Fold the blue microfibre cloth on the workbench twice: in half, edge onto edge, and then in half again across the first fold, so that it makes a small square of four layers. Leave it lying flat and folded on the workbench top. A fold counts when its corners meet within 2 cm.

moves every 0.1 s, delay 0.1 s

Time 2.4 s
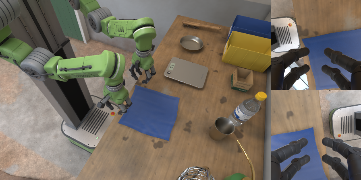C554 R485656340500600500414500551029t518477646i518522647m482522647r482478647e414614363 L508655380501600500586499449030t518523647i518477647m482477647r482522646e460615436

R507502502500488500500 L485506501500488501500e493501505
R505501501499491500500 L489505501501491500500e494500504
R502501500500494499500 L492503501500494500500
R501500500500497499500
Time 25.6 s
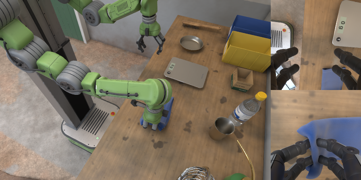C554 R520668329504600508536491593001t518490644i518507643m482510643r482492643e446619350 L522642416512599494593486465066t518541646i518459647m482460646r482541646e453614451

hold
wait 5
R502490509498500501500
R506482519494501502500
R510479529490501504500
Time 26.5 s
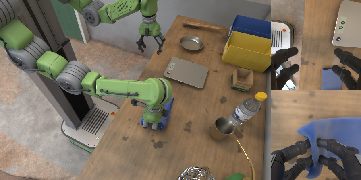C554 R521666331503600506536493593001t518490644i518507643m482510643r482491644e448617352 L522642416512599494593486465066t518541646i518459647m482460646r482541646e453614451

R512483536487500505500
R514492541485500506500
R514504542485500506500
R514515539486500505500
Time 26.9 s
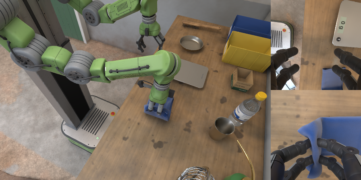C554 R526661345495599487536514592001t518489644i518506642m482509643r482491644e455613363 L522642417512599494593486465066t518541646i518459647m482460646r482541646e453614451

R512520535488500504500m500464476
R509521527491500503500
R506519520494499502500
R503516514496499501500
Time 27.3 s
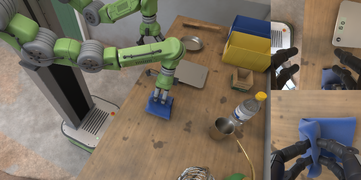C554 R532669358488595472535531589001t518489644i518506642m482509643r482490644e462611372 L523642417512599494593486465066t518541646i518459647m482460646r482541646e453614451

R501511509497500500500
R500505504
Rt500527484
Rr500539472
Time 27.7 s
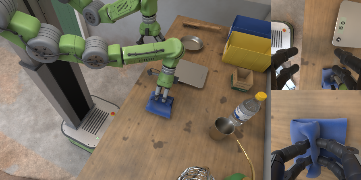C554 R533673362487594468534534587001t518489644i518506642m482509643r482490645e464611374 L523642417512599494593486465066t518541646i518459647m482460646r482541646e453614451

hold
hold
hold
R498500499
R498500498
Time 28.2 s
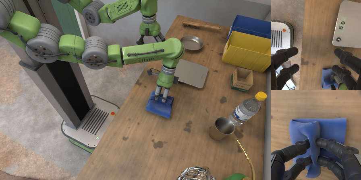C554 R533673362488594468534534588001t518489644i518506642m482509643r482490644e463611374 L523642417512599494593486465066t518541646i518459647m482460646r482541646e453614451

hold
hold
hold
R501500506
R503500511t500525485i500468478m500466478r500537474
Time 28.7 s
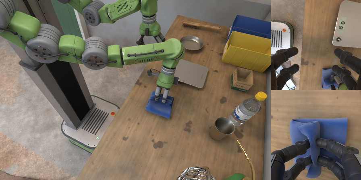C554 R533673361488594468534534588001t518489644i518506642m482509643r482490644e464611374 L523642417512599494593486465066t518541646i518459647m482460646r482541646e453614451

R502499509t500523487i500471482m500469481r500534478
Rt500522489i500473484m500471483r500532480
R499498500t500516493i500481490m500479490r500524487
R499496499t500503499i500497499m500495499r500507497
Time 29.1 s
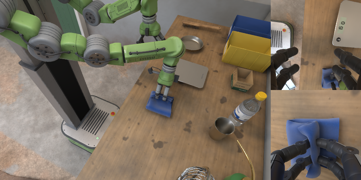C554 R534674364488594468534534588001t518489645i518506643m482509643r482490645e465610375 L523642417512599494593486465066t518541646i518459647m482460646r482541646e453614451

R498495499t500489501i500515503m500512503r500489501
R498496499502500499500t500494502i500511504m500508503r500493502
R498496499503500499500t500488502i500517504m500515503r500487502
R498496499504500498500t500496501i500507501m500507501r500494501
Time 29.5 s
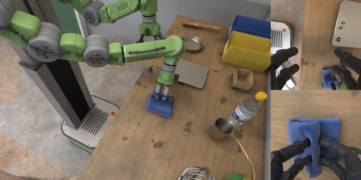C554 R534672364488595470535532588019t518482646i518517646m482517646r482483646e464610374 L523642417512599494593486465066t518541646i518459647m482460646r482541646e453614451

R498496499506500498500t500492500i500508500m500508500r500491500
R498498499509500497500t500491500i500509500m500509500r500490500
R499499499510500496500i500508500m500508500
R498501499511500496500r500495500
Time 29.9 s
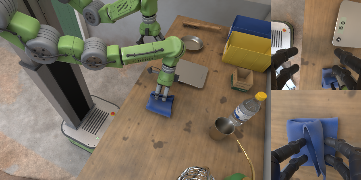C554 R534671364492598479535522591039t518472647i518527647m482527647r482472647e461613371 L523642417512599494593486465066t518541646i518459647m482460646r482541646e453614451

R500501502511500496500
R501503505511500496500
R503504511510500496500
R505502517508500497500
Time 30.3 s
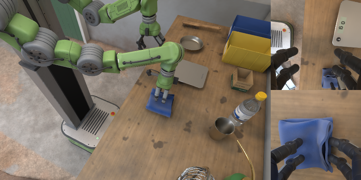C554 R535673366498600495536506593046t518469647i518531647m482531647r482469647e459616368 L522642417512599494593486465066t518541646i518459647m482460646r482541646e453614451

R507498520
R506496521t500498500i500502500m500502500r500498500
R503492516
R497488508i500502500
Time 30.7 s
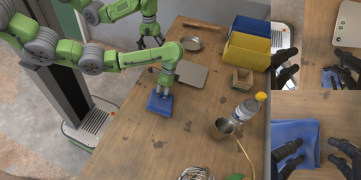C554 R538672375500600500536500593047t518468647i518531647m482532647r482469647e461614371 L523642417512599494593486465066t518541646i518459647m482460646r482541646e453614451

R490486498t500497500i500504500m500503500r500496500
R483488490t500498500i500502500m500502500r500498500
R477496482t500495500i500505500m500505500r500495500
R475503479
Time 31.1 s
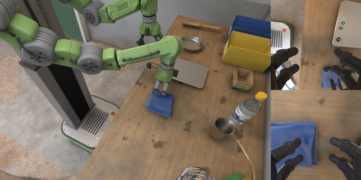C554 R534667373501600500536500593053t518466647i518534647m482534647r482466647e455617369 L523642417512599494593486465066t518541646i518459647m482460646r482541646e453614451

R479510482
R487514488
R494515494
R497512498
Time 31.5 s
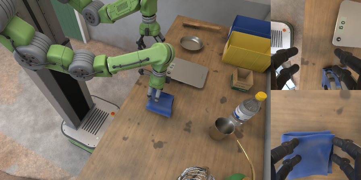C554 R526672367500600500536500593059t518462647i518537647m482538647r482463647e450622367 L522642416512599494593486465066t518541646i518459647m482460646r482541646e453614451

R499508499
R499505499
hold
R498500500
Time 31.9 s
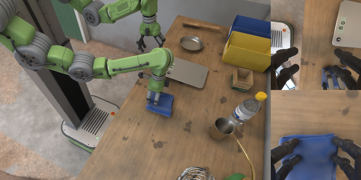C554 R526675367500600500536500593059t518462647i518538647m482538647r482463647e450623367 L523642417512599494593486465066t518541646i518459647m482460646r482541646e453614451

hold
hold
R499491500
R498481500t500498500i500502500m500502500r500498500
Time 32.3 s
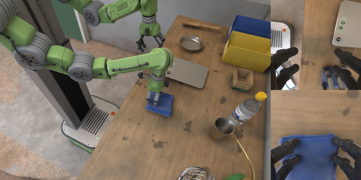C554 R526675367500600500536500593059t518462647i518538647m482538647r482463647e450622367 L522642417512599494593486465066t518541646i518459647m482460646r482541646e453614451

R495469501499500498500
R491463502498500496500i500502500m500502500r500497500
R486460503497500494500t500497500i500503500m500503500r500496500
R482460504497500493500r500497500
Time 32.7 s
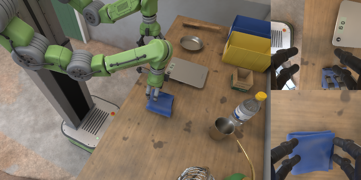C554 R524662367504600498536500593063t518460647i518539647m482539647r482461647e446620368 L523642417512599494593486465066t518541646i518459647m482460646r482541646e453614451

R479462504496500493500t500496500i500505500m500505500r500496500
R478464504496500493500t500498500i500503500m500503500r500498500
R479470504497500494500t500496500i500504500m500504500r500496500
R483477503498500496500i500503500
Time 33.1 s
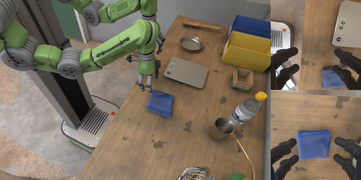C554 R516646369516598493536501593071t518457647i518543647m482543647r482457647e436619369 L522642417512599494593486465066t518541646i518459647m482460646r482541646e453614451

R490488502498500498500
R496496501
Re497493500 Le500501500
hold
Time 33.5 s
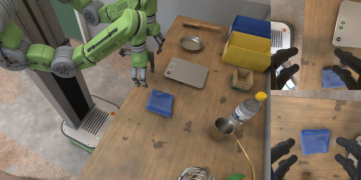C554 R513642370519598491536502593076t518454647i518546647m482545647r482455647e434618370 L522642417512599494593486465066t518541646i518459647m482460646r482541646e453614451

hold
hold
hold
hold
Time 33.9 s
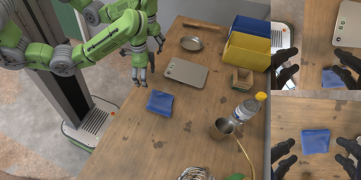C554 R513642370519598490536502593076t518454647i518546647m482545647r482454647e433617370 L522642417512599494593486465066t518541646i518459647m482460646r482541646e453615451

hold
hold
hold
hold
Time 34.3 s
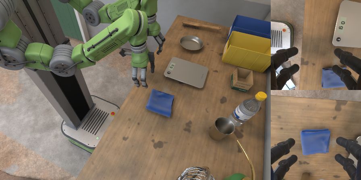C554 R513642369519598490536502593076t518454647i518546647m482545647r482454647e433617370 L523642417512599494593486465066t518541646i518459647m482460646r482541646e453615451

hold
hold
hold
hold
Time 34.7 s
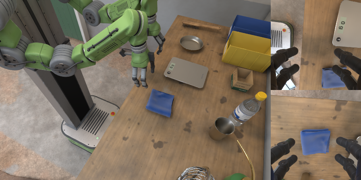C554 R513642369519598490536502593076t518454647i518546647m482545647r482454647e433617370 L523642417512599494593486465066t518541646i518459647m482460646r482541646e453615451

done
